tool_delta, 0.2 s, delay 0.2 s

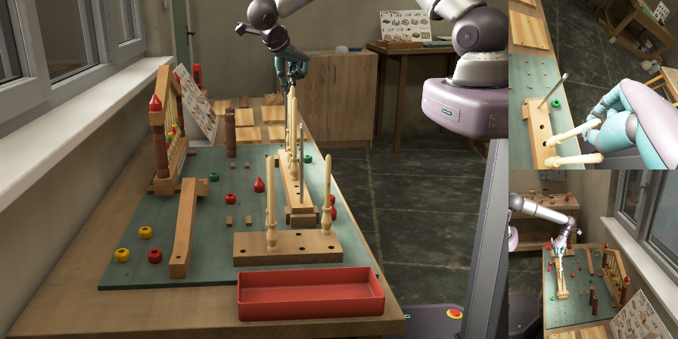R 91 231 1252, 4 100 3, 65 -5 76, 1, tips 15 35 124, 16 57 125, 7 45 63, -11 43 56, -22 42 51. Base. Camera 510, -1 35 94, 100 3 0

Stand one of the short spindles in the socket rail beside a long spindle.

R501498505500501500499t502513496i503488496m500499501r500499500l501500501
